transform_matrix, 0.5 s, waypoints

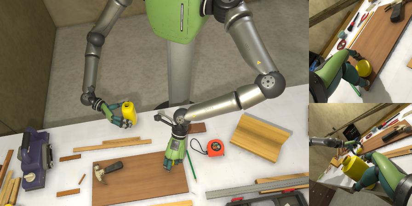R 455 -45 75, -62 76 -21, 78 63 0, 96, tips 15 -13 123, 21 105 124, 4 106 125, -12 107 122, -28 104 102. L 543 239 30, 0 0 -100, -98 -17 0, 81, tips 15 2 125, 24 -95 126, 7 -95 126, -10 -40 66, -22 -39 59. Camera 879 439 1019, -46 -35 -82, -51 86 -7
right matrix: -0.131 0.775 -0.618 0.455 0.160 0.632 0.758 -0.045 0.978 0.000 -0.207 0.075; gripper: 0.096; thumb: 0.015 -0.013 0.123; index: 0.021 0.105 0.124; middle: 0.004 0.106 0.125; ring: -0.012 0.107 0.122; little: -0.028 0.104 0.102
left matrix: 0.174 -0.985 -0.002 0.543 -0.985 -0.174 0.003 0.239 -0.003 0.001 -1.000 0.030; gripper: 0.081; thumb: 0.015 0.002 0.125; index: 0.024 -0.095 0.126; middle: 0.007 -0.095 0.126; ring: -0.010 -0.040 0.066; little: -0.022 -0.039 0.059

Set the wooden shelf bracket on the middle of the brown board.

right matrix: -0.131 0.775 -0.618 0.479 0.160 0.632 0.759 -0.075 0.978 0.000 -0.207 0.084; ring: -0.012 0.107 0.121
left matrix: 0.170 -0.985 0.000 0.541 -0.985 -0.170 0.002 0.245 -0.002 0.000 -1.000 0.081; index: 0.023 -0.095 0.126
